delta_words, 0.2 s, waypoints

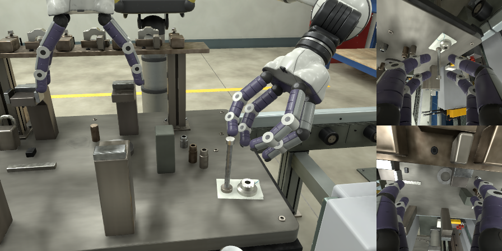R -244 240 768, 0 100 0, 97 0 24, 202, tips 29 -117 235, 29 116 235, -29 116 235, -29 -116 235. L 150 348 637, -57 73 -37, 54 -1 -84, 50, tips 30 38 235, 29 -38 235, -29 -38 234, -29 38 235. Camera 572, 0 44 90, 100 0 0

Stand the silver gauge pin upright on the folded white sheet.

R right 0 tipaway 0 L right 17 up 29 away 11 tipaway 0 open 1t500500500i500500500m500500500r500500500
